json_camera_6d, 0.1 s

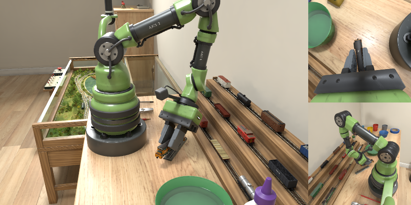R 39 104 672, -42 89 -18, -78 -25 57, 19. Camera 416, 0 -91 -41
{"arm": {"position": [0.039, 0.104, 0.672], "rotation": [-0.463, -0.376, -0.803, -0.783, -0.251, 0.569], "gripper": 0.019}}

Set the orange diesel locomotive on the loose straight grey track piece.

{"arm": {"position": [0.061, 0.093, 0.714], "rotation": [-0.355, -0.347, -0.868, -0.879, -0.192, 0.436], "gripper": 0.011}}
